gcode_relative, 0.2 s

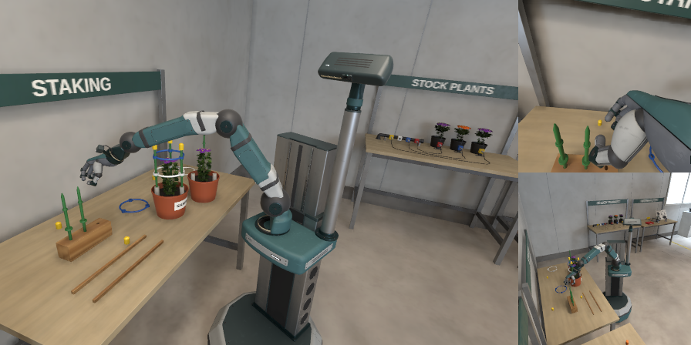R 550 -503 978, 55 5 -84, 10 -100 0, 17, tips 17 24 107, 17 70 108, 6 43 74. Base. Camera 819 577 1461, -69 -62 -38, -69 72 9

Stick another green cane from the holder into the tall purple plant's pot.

G91 G1 X10.6 Y1.1 Z-16.0 A0.5 B0.2 C0.8 S12.7
M100 (thumb) 0.5 2.7 -0.4
M100 (index) 0.1 -2.0 -0.7
